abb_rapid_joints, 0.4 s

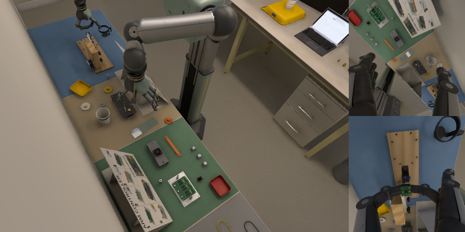R joints 108 71 -128 89 -68 5 -73, 475 -527 1063, 0 -1 -100, -100 0 0, 12, tips 0 -17 128, 23 84 143, 0 12 130, -23 79 145. L joints 144 36 -144 85 -79 42 -96, 559 363 1364, 0 0 -100, 77 -63 0, 126, tips 0 76 145, 23 -74 147, 0 -74 147, -23 -74 147. Torso joints 936. Base. Camera 801 884 2160, -35 -41 -84, -84 54 8
T_ROB_R: MoveAbsJ [107.6,70.9,-128.2,89.2,-68.4,5.5,-72.6], vmax, fine, tool0;
T_ROB_R: g_MoveTo 12.0;
T_ROB_R: Set_thumb [0.0,-17.4,128.1];
T_ROB_R: Set_index [23.0,83.8,143.2];
T_ROB_R: Set_middle [0.0,12.3,129.7];
T_ROB_R: Set_ring [-23.0,78.7,144.8];
T_ROB_L: MoveAbsJ [144.2,35.5,-143.9,85.4,-78.6,42.4,-95.7], vmax, fine, tool0;
T_ROB_L: g_MoveTo 126.1;
T_ROB_L: Set_thumb [0.0,75.7,144.9];
T_ROB_L: Set_index [23.0,-74.1,146.5];
T_ROB_L: Set_middle [0.0,-74.1,146.5];
T_ROB_L: Set_ring [-23.0,-74.1,146.5];
Set_torso [936.4];
Set_base [0.0,0.0,0.0];

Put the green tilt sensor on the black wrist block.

T_ROB_R: MoveAbsJ [105.4,68.9,-128.5,86.8,-67.6,7.0,-72.7], vmax, fine, tool0;
T_ROB_R: g_MoveTo 0.0;
T_ROB_R: Set_thumb [0.0,-7.8,123.2];
T_ROB_R: Set_index [23.0,88.6,139.9];
T_ROB_R: Set_middle [0.0,-2.8,121.4];
T_ROB_R: Set_ring [-23.0,79.2,144.5];
Set_base [0.2,0.0,0.0];
